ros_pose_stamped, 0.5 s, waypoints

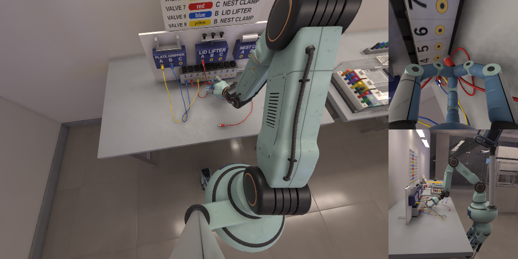R 533 19 42, 78 31 -54, -61 27 -74, 0, tips 0 -8 132, 8 3 132, -7 3 133. Base. Head -9 68. Camera 28 201 661, 37 -6 -93, -16 -99 0
pose: {position: {x: 0.5330, y: 0.0187, z: 0.0421}, orientation: {x: -0.580, y: 0.657, z: -0.164, w: 0.452}}
gripper: {position: 0.0000}
thumb: {thumb_x: 0.0000, thumb_y: -0.0076, thumb_z: 0.1316}
index: {index_x: 0.0080, index_y: 0.0034, index_z: 0.1324}
middle: {middle_x: -0.0071, middle_y: 0.0027, middle_z: 0.1330}
base: {forward: 0.0000, left: 0.0000, turn_left: 0.000}
head: {pan: -0.160, tilt: 1.189}

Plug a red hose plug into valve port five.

pose: {position: {x: 0.5376, y: 0.0192, z: 0.0409}, orientation: {x: -0.580, y: 0.651, z: -0.170, w: 0.459}}
thumb: {thumb_x: 0.0000, thumb_y: -0.0054, thumb_z: 0.1302}
index: {index_x: 0.0029, index_y: 0.0021, index_z: 0.1291}
middle: {middle_x: -0.0005, middle_y: 0.0004, middle_z: 0.1286}
base: {forward: -0.0001, left: 0.0000, turn_left: 0.000}
